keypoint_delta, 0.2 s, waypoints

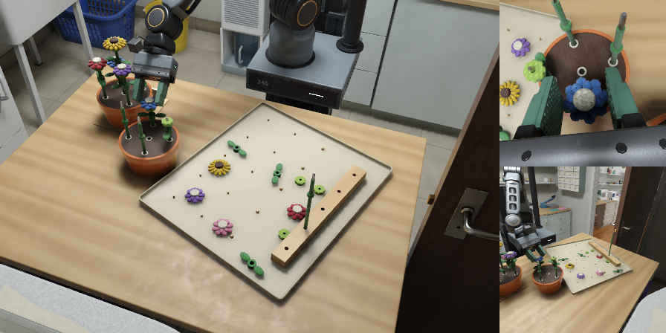R -229 738 951, -17 62 -76, -98 0 22, 45. Base. Camera 898, 1 71 70, 100 -2 0

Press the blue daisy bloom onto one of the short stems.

R500508500489500502511500498 B500500500
